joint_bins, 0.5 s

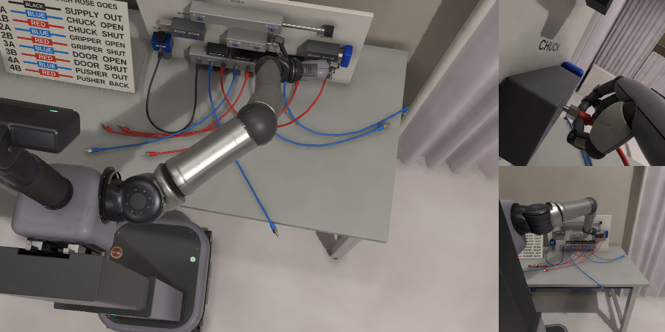R joints 111 54 24 77 40 67 -27, 535 -557 962, 38 -45 -81, -12 -89 44, 2, tips 12 29 90, 16 48 91, 5 38 53, -9 36 47. Torso joints 834. Base. Camera -178 -425 2281, 30 4 -95, 9 -100 -2

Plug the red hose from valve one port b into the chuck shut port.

123 123 129 122 129 129 130 0 128 129 127 128 128 128 128 128 128 128 128 128 128 128 128 128
